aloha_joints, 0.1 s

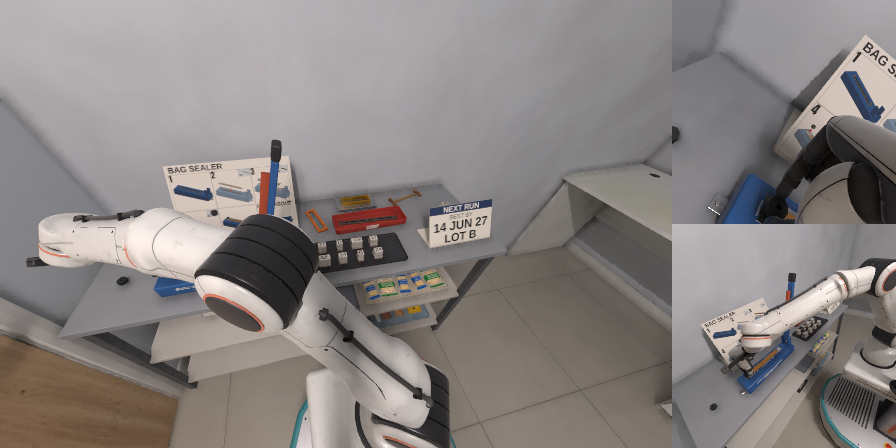R joints -59 32 77 -56 67 58, 512 557 894, 0 0 -100, 100 1 0, 10, tips 21 45 176, 22 89 178, 10 64 89, -14 61 79, -31 59 72. Torso joints 378. Base. Camera 22 142 1449, 71 -15 -69, -20 -98 0
[-1.032, 0.553, 1.337, -0.977, 1.163, 1.005, 0.08, 0.021, 0.045, 0.176, 0.022, 0.089, 0.178, 0.010, 0.064, 0.089, -0.014, 0.061, 0.079, -0.031, 0.059, 0.072, 0.378, 0.000, 0.000, 0.000]

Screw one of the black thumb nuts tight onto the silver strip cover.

[-1.033, 0.553, 1.338, -0.977, 1.162, 1.007, 0.09, 0.021, 0.043, 0.176, 0.022, 0.091, 0.178, 0.010, 0.064, 0.090, -0.015, 0.061, 0.079, -0.030, 0.059, 0.073, 0.379, 0.000, 0.000, 0.000]
